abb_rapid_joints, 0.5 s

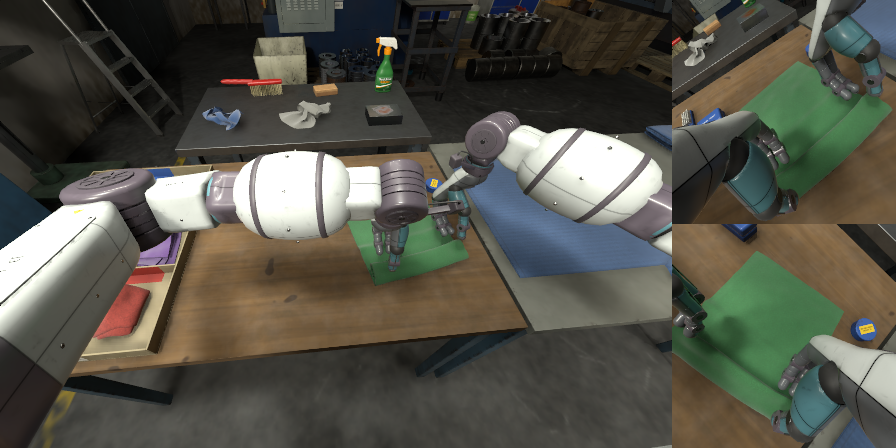R joints 76 61 -56 104 77 -94 23, 588 -361 874, -64 -11 -76, 73 22 -65, 33, tips 21 31 153, 30 85 155, 6 85 154. L joints 97 15 -88 114 54 -94 97, 524 -169 882, -33 -4 -94, -95 1 33, 42, tips 21 -27 153, 30 -89 155, 6 -89 154. Torso joints 455. Base. Head -6 50. Camera 204 -8 1408, 63 -6 -77, -10 -100 0
T_ROB_R: MoveAbsJ [75.6,61.3,-55.6,103.8,76.7,-94.4,22.5], vmax, fine, tool0;
T_ROB_R: g_MoveTo 33.3;
T_ROB_R: Set_thumb [21.0,31.3,152.9];
T_ROB_R: Set_index [29.6,84.7,154.6];
T_ROB_R: Set_middle [5.7,85.2,154.4];
T_ROB_L: MoveAbsJ [96.7,15.4,-88.3,114.3,53.7,-94.3,97.4], vmax, fine, tool0;
T_ROB_L: g_MoveTo 41.5;
T_ROB_L: Set_thumb [21.4,-27.1,153.2];
T_ROB_L: Set_index [30.2,-89.0,154.6];
T_ROB_L: Set_middle [5.7,-89.1,154.4];
Set_torso [455.3];
Set_base [0.0,0.0,0.0];
Set_head [-5.7,50.5];

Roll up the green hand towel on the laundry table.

T_ROB_R: MoveAbsJ [66.5,73.9,-50.9,119.3,70.1,-71.5,25.6], vmax, fine, tool0;
T_ROB_R: g_MoveTo 41.9;
T_ROB_R: Set_thumb [20.9,27.1,152.9];
T_ROB_R: Set_index [29.6,89.5,154.6];
T_ROB_R: Set_middle [5.7,89.5,154.4];
T_ROB_L: MoveAbsJ [97.6,13.4,-92.9,118.4,43.1,-97.9,102.4], vmax, fine, tool0;
T_ROB_L: g_MoveTo 46.0;
T_ROB_L: Set_thumb [21.4,-25.0,153.2];
T_ROB_L: Set_index [30.2,-90.2,154.6];
T_ROB_L: Set_middle [5.7,-91.2,154.4];
Set_base [-0.1,0.0,0.0];
